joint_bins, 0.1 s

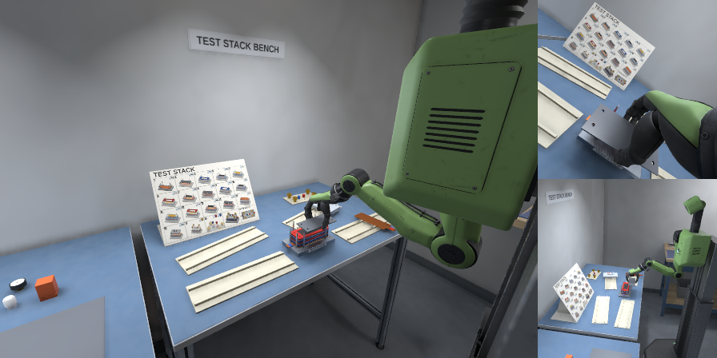R joints -11 7 127 -74 12, 417 -190 130, 10 1 -99, 99 -13 10, 53, tips 14 11 124, 24 79 125, 6 80 126, -10 43 56. Torso joints 829. Base. Camera -32 477 559, 68 -65 -32, -69 -72 1

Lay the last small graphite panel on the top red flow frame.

125 128 132 128 129 102 128 128 128 128 128 128 128 128 128 128 128 128 128 129 128 128
